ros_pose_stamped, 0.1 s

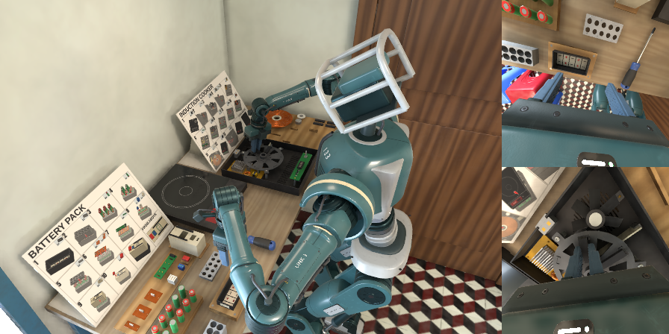R 507 -293 862, 12 3 -99, -49 -87 -9, 13. L 312 312 970, 0 -1 -100, 1 -100 1, 80. Base. Camera -57 912 1856, 34 -69 -64, -91 -41 -4
right_pose: {position: {x: 0.5065, y: -0.2928, z: 0.8623}, orientation: {x: -0.965, y: 0.253, z: -0.053, w: 0.031}}
right_gripper: {position: 0.0127}
left_pose: {position: {x: 0.3122, y: 0.3124, z: 0.9700}, orientation: {x: 1.000, y: 0.004, z: 0.000, w: 0.003}}
left_gripper: {position: 0.0800}
base: {forward: 0.0000, left: 0.0000, turn_left: 0.000}

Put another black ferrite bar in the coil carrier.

right_pose: {position: {x: 0.5048, y: -0.2921, z: 0.8613}, orientation: {x: -0.965, y: 0.253, z: -0.053, w: 0.031}}
right_gripper: {position: 0.0000}
